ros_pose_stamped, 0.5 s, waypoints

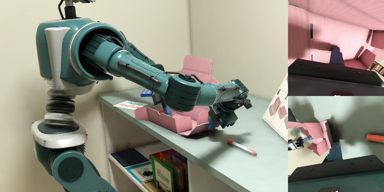R 435 -231 849, -6 67 -74, 7 -74 -67, 0. L 404 37 816, 4 -43 -90, 7 -90 43, 0. Base. Camera -323 -1408 1338, 38 89 -25, 91 -41 -8
right_pose: {position: {x: 0.4349, y: -0.2315, z: 0.8491}, orientation: {x: -0.933, y: -0.044, z: 0.014, w: 0.358}}
right_gripper: {position: 0.0000}
left_pose: {position: {x: 0.4043, y: 0.0371, z: 0.8155}, orientation: {x: 0.975, y: 0.039, z: 0.011, w: 0.220}}
left_gripper: {position: 0.0000}
base: {forward: 0.0000, left: 0.0000, turn_left: 0.000}

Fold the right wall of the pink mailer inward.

right_pose: {position: {x: 0.4359, y: -0.2311, z: 0.8471}, orientation: {x: -0.933, y: -0.043, z: 0.015, w: 0.358}}
right_gripper: {position: 0.0003}
left_pose: {position: {x: 0.4034, y: 0.0368, z: 0.8058}, orientation: {x: 0.975, y: 0.040, z: 0.008, w: 0.218}}
base: {forward: -0.0001, left: -0.0001, turn_left: 0.000}
